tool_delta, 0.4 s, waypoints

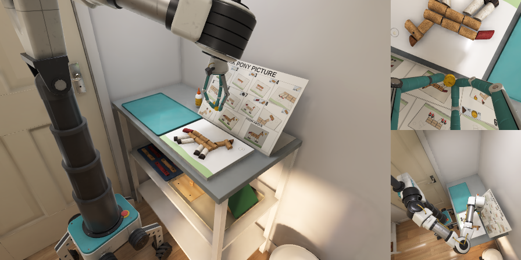R 84 417 828, 0 100 0, -52 0 85, 14, tips 0 -30 199, 5 2 200, -4 1 200. Base. Camera 532, 0 55 84, 100 0 0

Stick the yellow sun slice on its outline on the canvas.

R508366540500499514486t500503500i493498498m506498498 B500500500
